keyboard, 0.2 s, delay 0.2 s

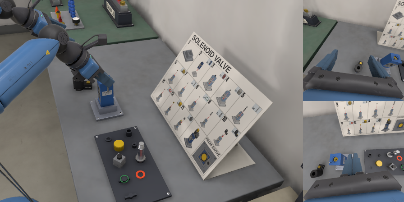R -99 525 731, 56 77 32, 50 0 -86, 5. L -279 492 960, 69 58 43, 48 8 -88, 94. Base. Camera 709, 4 63 77, 100 -7 0

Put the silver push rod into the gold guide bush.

R> a1 r1 w1 x4
